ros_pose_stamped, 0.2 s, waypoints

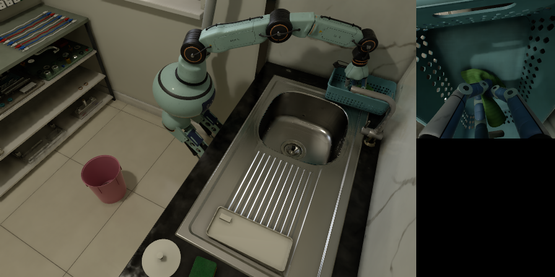R 660 222 877, 13 5 -99, 61 78 12, 13, tips 0 6 143, -14 12 138, -17 -6 139. Base. Camera 543 -959 1714, -31 56 -77, 88 47 -1
pose: {position: {x: 0.6603, y: 0.2220, z: 0.8765}, orientation: {x: 0.328, y: 0.942, z: 0.043, w: 0.055}}
gripper: {position: 0.0128}
thumb: {thumb_x: 0.0000, thumb_y: 0.0059, thumb_z: 0.1432}
index: {index_x: -0.0142, index_y: 0.0124, index_z: 0.1376}
middle: {middle_x: -0.0173, middle_y: -0.0064, middle_z: 0.1391}
base: {forward: 0.0000, left: 0.0000, turn_left: 0.000}

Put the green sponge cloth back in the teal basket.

pose: {position: {x: 0.6605, y: 0.2217, z: 0.8773}, orientation: {x: 0.328, y: 0.942, z: 0.043, w: 0.055}}
gripper: {position: 0.0071}
thumb: {thumb_x: 0.0000, thumb_y: -0.0211, thumb_z: 0.1472}
index: {index_x: 0.0128, index_y: 0.0104, index_z: 0.1446}
middle: {middle_x: -0.0234, middle_y: 0.0106, middle_z: 0.1441}
base: {forward: 0.0003, left: 0.0000, turn_left: 0.001}
